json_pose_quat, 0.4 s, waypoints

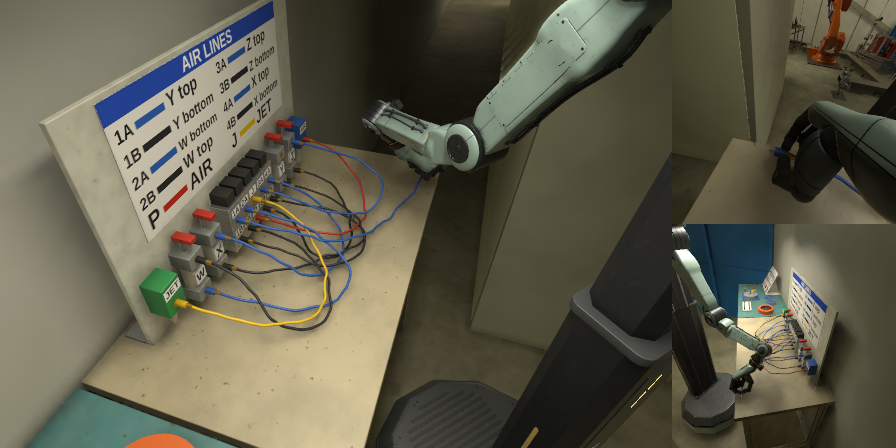R 574 -148 35, 27 -35 -90, -83 -55 -3, 0, tips 23 42 128, 25 68 130, 8 53 75, -14 52 67. Base. Camera -246 604 762, 66 -36 -66, -48 -88 0
{"arm": {"position": [0.574, -0.148, 0.035], "rotation": [0.091, 0.857, -0.463, 0.205], "gripper": 0.000, "thumb": [0.023, 0.042, 0.128], "index": [0.025, 0.068, 0.130], "middle": [0.008, 0.053, 0.075], "ring": [-0.014, 0.052, 0.067]}, "base": [0.000, 0.000, 0.000]}

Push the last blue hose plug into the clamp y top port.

{"arm": {"position": [0.582, -0.100, 0.084], "rotation": [0.062, 0.912, -0.348, 0.207], "thumb": [0.025, 0.061, 0.118], "index": [0.029, 0.051, 0.119], "middle": [0.008, 0.053, 0.076], "ring": [-0.014, 0.051, 0.067]}}
